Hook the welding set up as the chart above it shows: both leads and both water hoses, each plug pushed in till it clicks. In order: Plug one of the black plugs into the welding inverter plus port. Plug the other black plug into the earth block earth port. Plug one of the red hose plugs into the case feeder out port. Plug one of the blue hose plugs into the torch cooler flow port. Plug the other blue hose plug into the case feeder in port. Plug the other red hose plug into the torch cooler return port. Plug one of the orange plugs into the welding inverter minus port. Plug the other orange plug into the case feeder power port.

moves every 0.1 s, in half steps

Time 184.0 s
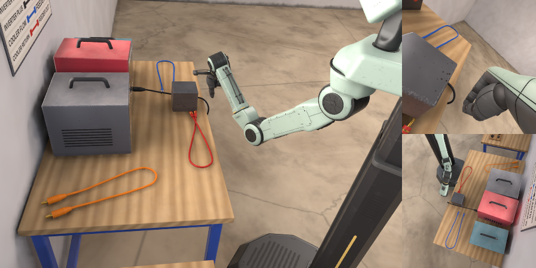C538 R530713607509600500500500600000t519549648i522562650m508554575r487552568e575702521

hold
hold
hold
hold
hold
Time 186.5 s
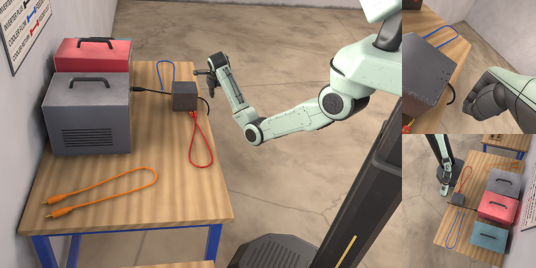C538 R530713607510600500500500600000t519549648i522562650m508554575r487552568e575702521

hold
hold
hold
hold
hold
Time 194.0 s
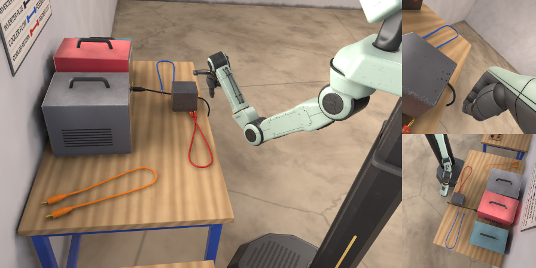C538 R530713607510600500500500600000t519549648i522562650m508554575r487552568e575702521

hold
hold
hold
hold
hold
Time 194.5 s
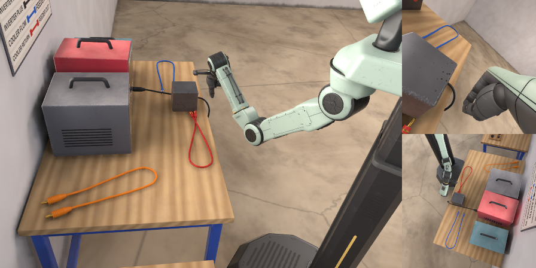C538 R530713607510600500500500600000t519549648i523562650m508554575r487552568e575702521

hold
hold
hold
hold
hold
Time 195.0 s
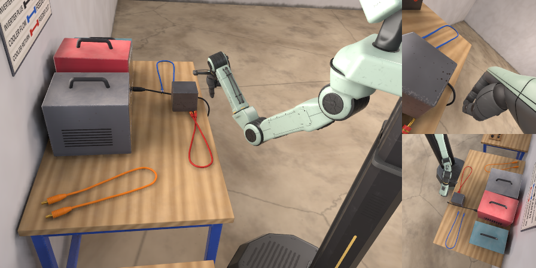C538 R530713607510600500500500600000t519549648i523562650m508554575r487552568e575702521

hold
hold
hold
hold
hold
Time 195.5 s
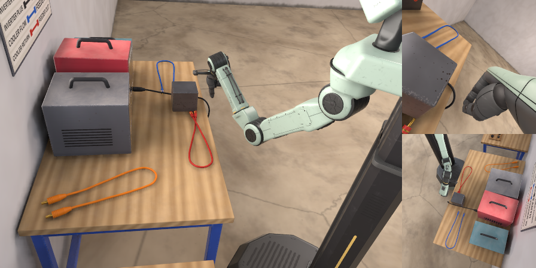C538 R530713607510600500500500600000t519549648i523562650m508554575r487552568e575702521

hold
hold
hold
hold
hold
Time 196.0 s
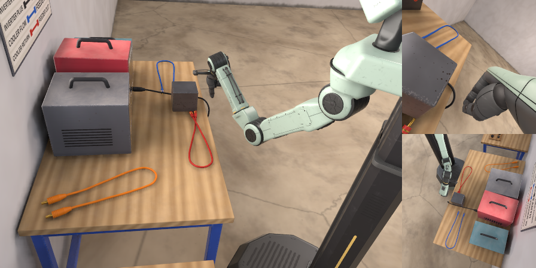C538 R530713607510600500500500600000t519549648i523562650m508554575r487552568e575702521

hold
hold
hold
hold
hold
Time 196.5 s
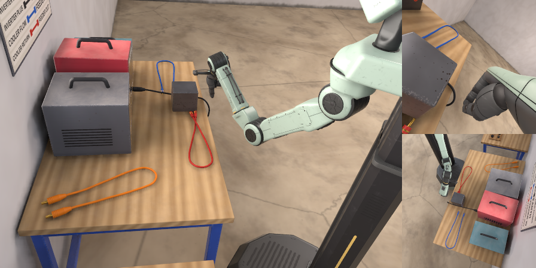C538 R530713607510600500500500600000t519549648i523562650m508554575r487552568e575702521

hold
hold
hold
hold
hold
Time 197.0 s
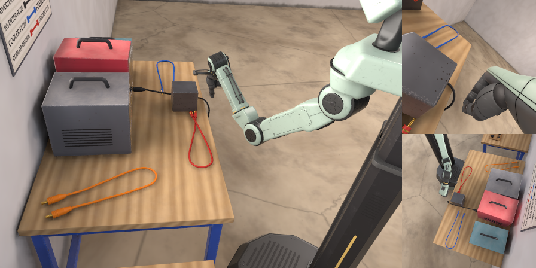C538 R530713607510600500500500600000t519549648i523562650m508554575r487552568e575702521

hold
hold
hold
hold
hold
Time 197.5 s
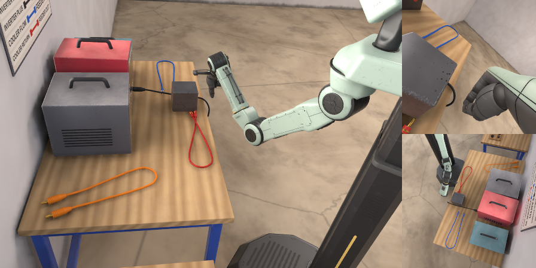C538 R530713607510600500500500600000t519549648i523562650m508554575r487552568e575702521

hold
hold
hold
hold
hold
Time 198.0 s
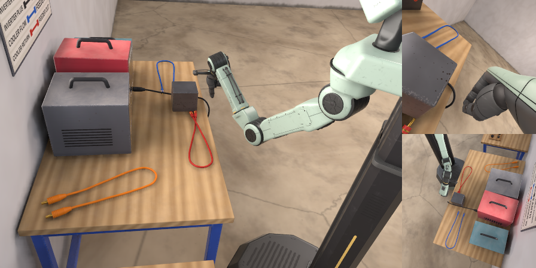C538 R530713607509600500500500600000t519549648i523562650m508554575r487552568e575702521

hold
R512500495503496497500t502517493i503482492m500500501r500499501
R525500492506490495500t502510496i502490496m500499506r500498505
R539500490511484491500t501498499i500503499m500501509r500499506
R548500488514482488500t501498500i500504500m500499511r500497509
